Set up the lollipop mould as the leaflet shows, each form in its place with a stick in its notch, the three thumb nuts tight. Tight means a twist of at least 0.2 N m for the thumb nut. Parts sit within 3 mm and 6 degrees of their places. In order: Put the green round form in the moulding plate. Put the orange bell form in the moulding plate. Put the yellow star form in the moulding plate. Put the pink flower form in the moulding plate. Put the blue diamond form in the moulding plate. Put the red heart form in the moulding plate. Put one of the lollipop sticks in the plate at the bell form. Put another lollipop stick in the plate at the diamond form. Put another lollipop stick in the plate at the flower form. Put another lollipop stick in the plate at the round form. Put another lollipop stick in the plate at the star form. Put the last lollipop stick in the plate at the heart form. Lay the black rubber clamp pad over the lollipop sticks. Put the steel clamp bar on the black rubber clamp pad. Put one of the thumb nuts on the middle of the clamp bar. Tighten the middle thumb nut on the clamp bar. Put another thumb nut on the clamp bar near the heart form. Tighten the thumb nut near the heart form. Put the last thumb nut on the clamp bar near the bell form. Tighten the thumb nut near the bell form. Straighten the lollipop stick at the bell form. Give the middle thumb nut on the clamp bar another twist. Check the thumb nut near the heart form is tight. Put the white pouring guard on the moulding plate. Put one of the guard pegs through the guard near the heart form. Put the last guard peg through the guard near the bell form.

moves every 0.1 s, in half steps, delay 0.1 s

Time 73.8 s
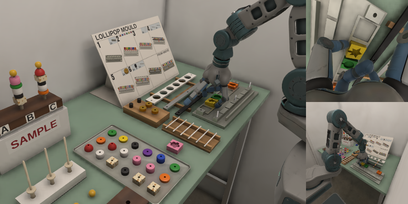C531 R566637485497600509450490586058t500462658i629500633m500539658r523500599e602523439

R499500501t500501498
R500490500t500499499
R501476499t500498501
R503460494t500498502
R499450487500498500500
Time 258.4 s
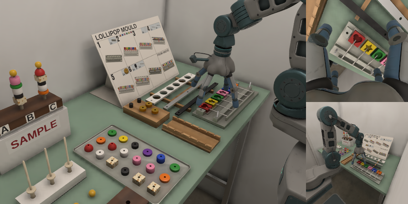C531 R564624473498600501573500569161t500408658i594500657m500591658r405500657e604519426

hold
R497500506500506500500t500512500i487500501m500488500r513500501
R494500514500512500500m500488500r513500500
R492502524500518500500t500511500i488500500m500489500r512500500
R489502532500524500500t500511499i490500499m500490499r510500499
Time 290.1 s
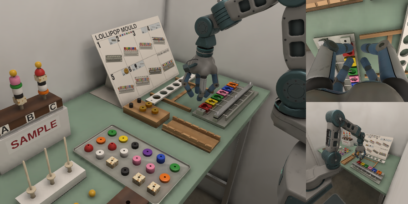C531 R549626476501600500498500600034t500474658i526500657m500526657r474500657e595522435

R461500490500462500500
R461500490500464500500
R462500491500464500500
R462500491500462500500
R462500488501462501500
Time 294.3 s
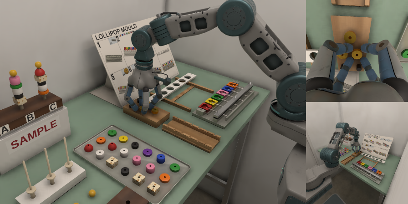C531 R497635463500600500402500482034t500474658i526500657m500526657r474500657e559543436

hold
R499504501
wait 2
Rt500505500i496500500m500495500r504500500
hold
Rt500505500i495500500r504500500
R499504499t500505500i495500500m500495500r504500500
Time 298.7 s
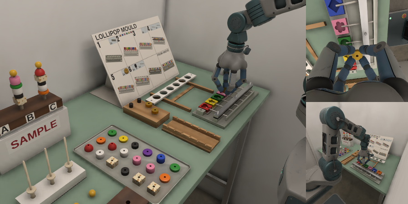C531 R581624485500600500498500400021t500481657i520500657m500520657r480500657e624521440

R531498507500484500500
R527500508500488500500
R524506508500492500500t500509496i486501493m501485492r513501493
R518510505i486501493m501485492r513501493
R515512502500498500500i485501493m501485492r513501493
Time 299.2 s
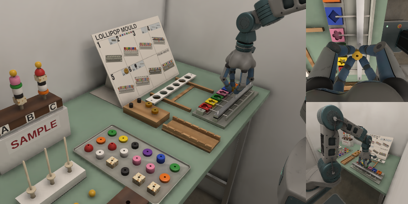C531 R588625487500600500510500401021t500481657i520500657m500520657r480500657e628521440

R511510501i485501493m501485493r513501494
R507508502
R504506502
Ri486501493m501485493r513501494
Ri486501493m501485492r513501493
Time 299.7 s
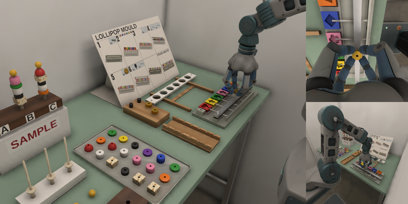C531 R591627487500600500511500401021t500481657i520500657m500520657r480500657e628521441

Ri486501493m501485492r513501493
Ri486501493m501485492r513501493
Ri486501493m501485493r513501494
R501500501i486501493m501485493r513501494
R501502501i486501493m501485493r513501494
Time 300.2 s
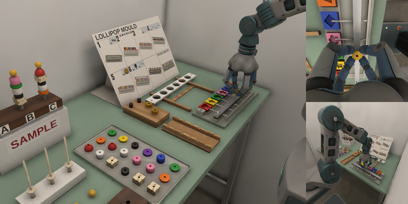C531 R591627487500600500511500401021t500481657i520500657m500520657r480500656e628521441

R501504501i486501493m501485493r513501494
R500504500i486501493m501485493r513501494
R500504500i486501493m501485493r513501494
R500504500i486501493m501485493r513501494
Ri486501493m501485493r513501494
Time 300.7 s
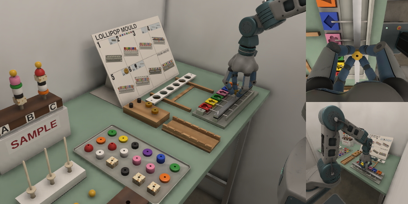C531 R591628487500600500511500401021t500481657i520500657m500520657r480500656e628521442

R500502500i486501493m501485493r513501494
Ri486501493m501485493r513501494
Ri486501493m502485493r513501494
Ri486501493m502485493r513501494
Ri486501493m502485493r513501494
Ri486501493m502485493r513501494
R500502500i486501493m502485493r513501494
Ri486501493m502485493r513501494
R500504500i486501493m502485493r513501494
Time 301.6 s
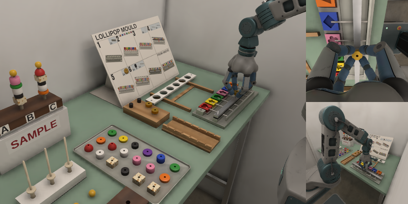C531 R591629487500600500511500401021t500481657i520500657m500520657r480500656e628522442

Ri486501493m502485493r513501494
Ri486501493m502485493r513501494
Ri486501493m502485493r513501494
Ri486501493m502485493r513501494
Ri486501493m502485493r513501494
Ri486501493m502485493r513501494
R500502500i486501493m502485493r513501494
R500504500i486501493m502485493r513501494
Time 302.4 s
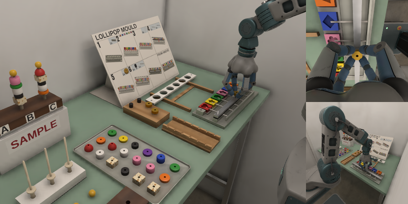C531 R591629487500600500511500401021t500481657i520500657m500520657r480500656e627522442

R500504500i486501493m502485493r513501493
R500504500i486501493m502485493r513501493
Ri486501493m502485493r513501494
Ri486501493m502485493r513501494
Ri486501493m502485493r513501494
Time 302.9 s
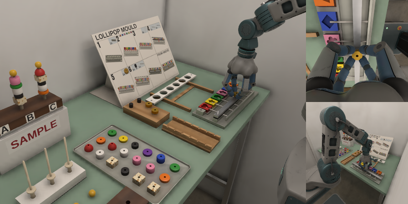C531 R591630487500600500511500401021t500481657i520500657m500520657r480500656e627522442

Ri486501493m502485493r513501494
Ri486501493m502485493r513501494
Ri486501493m502485493r513501494
R503502500i486501493m502485493r513501494
R501504501i486501493m502485493r513501494
R501504501i486501494m502485493r514501494
Ri486501494m502485493r514501494
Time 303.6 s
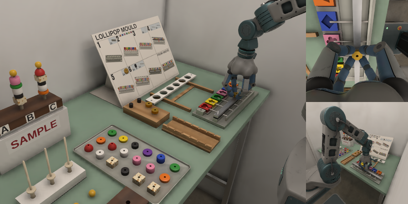C531 R591631487500600500511500401021t500481657i520500657m500520657r480500656e627522443

Ri486501493m502485492r514501493
Ri486501493m502485493r514501493
Ri486501493m502485493r514501493
R503500500500510500500i486501493m502485493r514501493
R503500500500528500500t500508496i486501493m502485493r514501493
R503500500500548500500i486501493m502485493r514501493
R503500500500562500500i486501493m501485493r514501493
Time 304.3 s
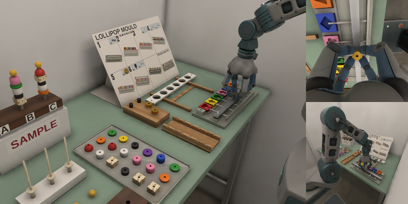C531 R591631487500600500498500400021t500481657i520500657m500520657r480500657e627522442

R503500500500570500500i486501494m501485493r514501493
R503500500499574499500i486501493m501485493r514501493
R503500500499576499500t500508497i486501493m501485493r514501493
R503500500500576500500i486501493m501485493r514501493
R501500499500576500500i486501493m501485493r514501493
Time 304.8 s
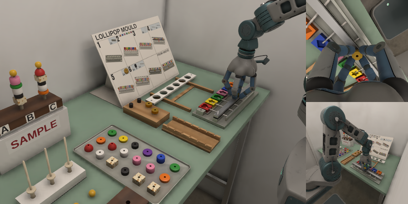C531 R591631487500600500437500422021t500481657i520500657m500521657r480500657e625521441

R501500499500576500500i486501493m501484492r514501493
R501500499499576499500i486501493m501485493r514501493
R501500499499576499500i486501493m501485493r514501493e496498501
R501500499500576500500i486501493m501485493r514501493
R501500499500576500500i486501493m501485493r514501493
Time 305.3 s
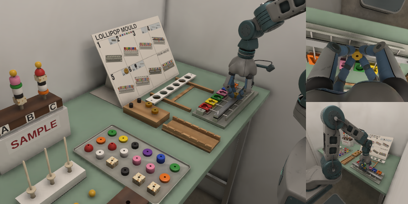C531 R591631487500600500402500481021t500481657i520500657m500521657r480500657e623521441

R501500499500574500500i486501493m501484492r514501493
R501500499500574500500i486501493m501484492r514501493
R501500499500576500500i486501493m501484492r514501493
R500500500500576500500i486501493m501484492r514501493
R500500500500574500500i486501493m501485492r514501493
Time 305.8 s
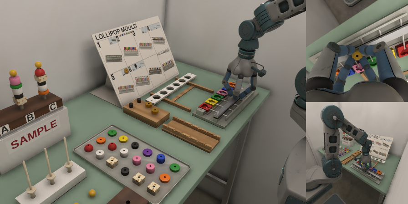C531 R591631487500600500413500549021t500481657i520500657m500521657r480500657e620520439

R500500500500574500500i486501493m501485492r514501493
R499500499500574500500i486501493m501485493r514501493
R499500499500576500500i486501493m501485493r514501493
R500500500500576500500i486501493m501485493r514501493
R500500500500574500500i486502493m501485493r514501493
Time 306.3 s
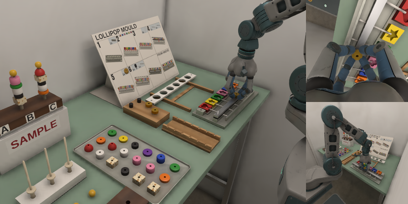C531 R591631487500600500465500594021t500481657i520500657m500520657r480500657e617520438

R500500500500574500500i486502493m501485493r514502493
R500500500500574500500i486502493m501485493r514502493
R500500500500574500500i486502493m501485493r514502493
R499500501500574500500i486502493m501485493r514502493
R499500501500576500500i486502493m501485493r514502493
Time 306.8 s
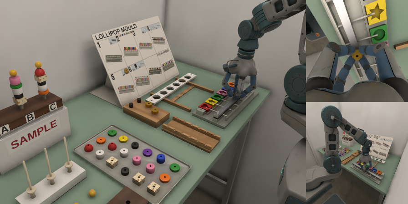C531 R591631487500600500527500596021t500481657i520500657m500520657r480500657e614520437

R499500501500576500500i486502493m501485493r514502493
R499500501500574500500i486502493m501485493r514502493e494500497
R499500501500574500500i486502493m501485493r514502493
R499498501501574499500i486502493m501485493r514502493
R499500501501574499500i486502493m501485493r514502493
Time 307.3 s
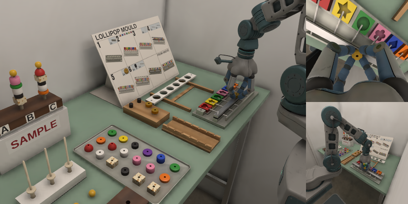C531 R591631487500600499586500551021t500481657i520500657m500520657r480500657e611520435

R500500503500574500500i486502493m501485493r514502493
R501498501500576500500i486502493m501485493r514502493
R501498501500572500500i486502493m501485493r514502493
R501500501501564499500i486502493m501485493r514502493
R501500501501552499500i486502493m501485493r514502493
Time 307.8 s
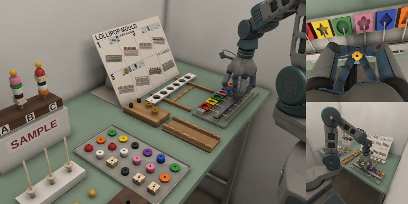C531 R591631487500600499599500485021t500481657i520500657m500520657r480500657e607520434

R501500501500540500500i486502493m501485493r514502493
R501500501500526500500i486502493m501485493r514502493
R501500501500512500500i486502493m501485493r514502493
Ri487502493m501485493r514502493
Ri487502493m501485493r514502493
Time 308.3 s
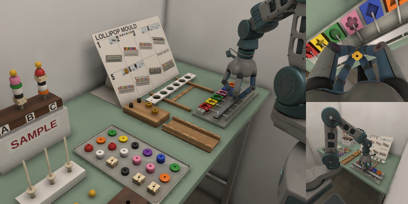C531 R591631487500600500591500460021t500481657i520500657m500520657r480500657e606520434

Ri487502494r514502493
Rt500504498i493501497m500492497r507501497
Rt500499500i500500501m500500499r500500501
Rt500498500i502500500m500502500r498500500
Rt500496500i504500500m500504500r496500500
R500500500t500493500i507500499m500506500r494500499
Rt500493500i506500500r493500500
R499500499t500496500r496500500
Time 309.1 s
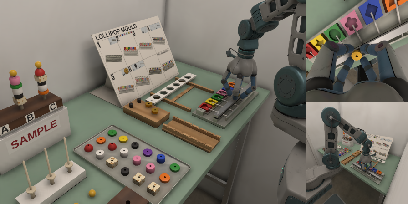C531 R591631488500600500592500460032t500474657i525500657m500525657r474500657e606520434

hold
hold
hold
R500500500500482500500
R500500500500460500500
R500500500500444500500
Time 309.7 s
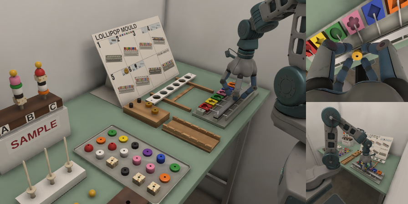C531 R591631487500600500596500473037t500472657i527500657m500528657r471500657e607520434

R500500500500434500500
R500500500500422500500
R500500500500412500500
R500500500500400500500e524498508
R500500500499392501500
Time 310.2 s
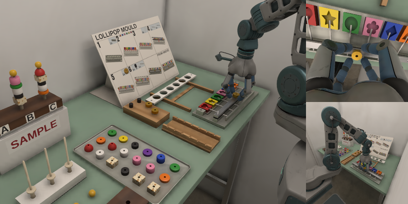C531 R591631487501600500588499547037t500472657i527500657m500528657r471500657e611520435

R503500500499390501500
R500500500500392500500
R500500500500392500500
R500500500500390500500
R500500500500390500500
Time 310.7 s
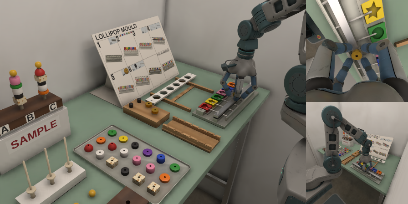C531 R591631487500600500506500600037t500472657i527500657m500528657r471500657e616520437

R500500500500390500500
R500500500499390501500
R500500500500390500500
R500500500500390500500
R500500500500390500500
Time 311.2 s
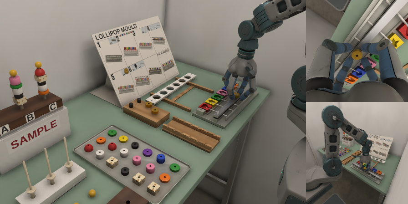C531 R591631487500600500418500557037t500472657i527500657m500528657r471500657e620520439

R501500499500390500500
R501500499500390500500
R500500500500390500500
R499500501500390500500
R500500500500390500500
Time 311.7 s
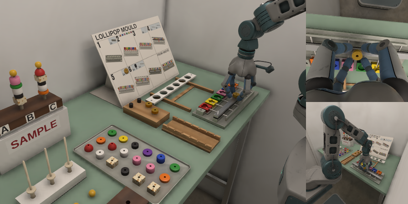C531 R591631487500600500409500459037t500472657i527500657m500528657r471500657e623521441

R500500500500392500500
R500500500500394500500
R500500500500396500500
R500500500501408501500
R500500500501424501500
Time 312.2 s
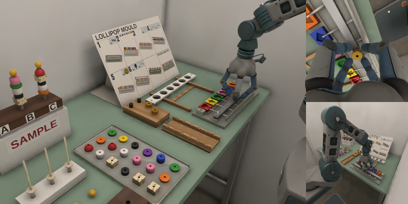C531 R591631487500600500474500403037t500472657i527500657m500528657r471500657e625521443

R500500500500444500500
R500500500500464500500
R500500500500484500500
hold
hold
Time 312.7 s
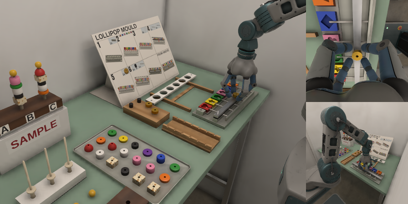C531 R591631487500600500511500401037t500472657i527500657m500528657r471500657e626522443

Rt500505500i496500500m500496500r504500500
hold
Rt500505500m500496500r504500500
Rt500505500i496500500m500496500r504500500
Rt500505500i496500500m500496500r504500500
Rt500505500i496500500m500496500r504500500
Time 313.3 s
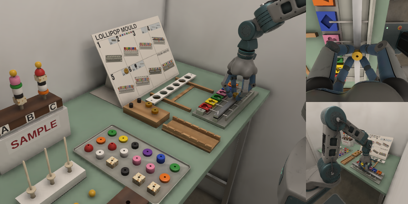C531 R591631487500600500511500401024t500479658i522500657m500523658r478500657e626522443

Rt500499500i501500500m500501500r504500500
Rt500502499i499500499m500498499r501500499
Rt500506497i493500497m500492497r506500497
Rt500509496i488500495m500488495r510500495
hold
R500500500500502500500i490500496
R500500500500518500500m500489495
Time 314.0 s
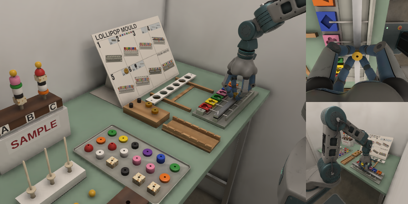C531 R591632487500600500510500401022t500481657i520500657m500521657r479500657e626522443

R500500500500536500500
R500500500500554500500
R500500500500566500500t500508496i489500495m500488494r510500495
R500500500500574500500t500509496i487500494m500486493r512500494
R500498500500578500500t500510496i486500494m500485493r513500494
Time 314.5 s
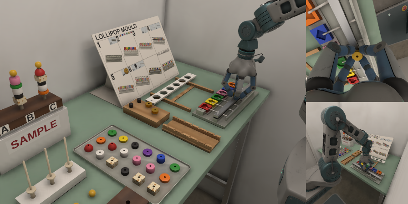C531 R591632487500600500460500408021t500481657i520500657m500521657r480500656e625521443

R500498500500580500500i486500493e499500499
R500500500500580500500
R500500500500580500500
R499498499500580500500
R497498500500580500500
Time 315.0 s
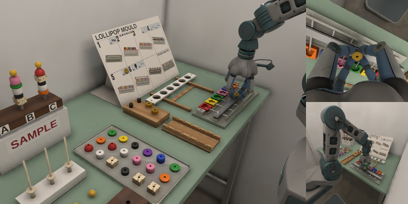C531 R591632487500600500412500453021t500481657i520500657m500521657r480500656e624521442

R499500501500580500500
R499500501500580500500
R499500501500580500500
R499500501500582500500
R499498501500582500500
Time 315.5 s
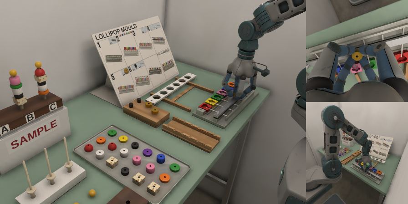C531 R591632487500600500406500533021t500481657i520500657m500521657r480500656e621520440

R499498501500580500500
R499500501500580500500
R499500501500580500500
R500500503500580500500
R501500501500580500500
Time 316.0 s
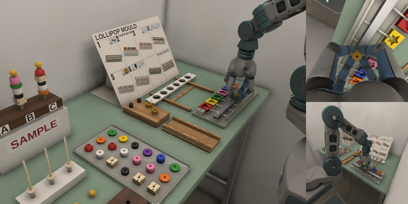C531 R591632487500600500453500588021t500481657i520500657m500521657r480500656e618520439

R501500501500580500500
R501500501500580500500
R501500501500582500500e494500497
R501498501501582499500
R501498501500580500500
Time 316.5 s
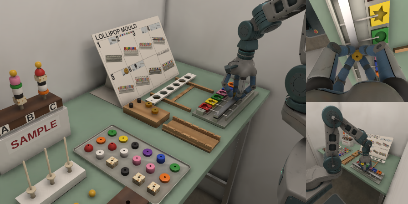C531 R591632487500600500526500596021t500481657i520500657m500521657r480500656e615520437

R501500501500580500500
R503498503500580500500
R501498501501582499500
R501500501501582499500
R501498501500580500500
